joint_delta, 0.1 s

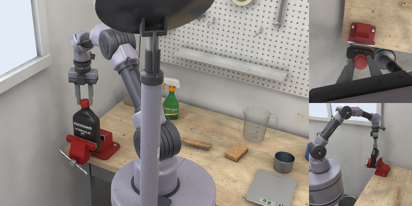R joints 30 41 76 -21 74 -163, 509 -277 293, 0 0 -100, -92 -39 0, 38. Torso joints 330. Camera -468 996 1228, 39 -77 -51, -88 -47 3

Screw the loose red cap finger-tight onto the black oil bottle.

R500503503503492503491
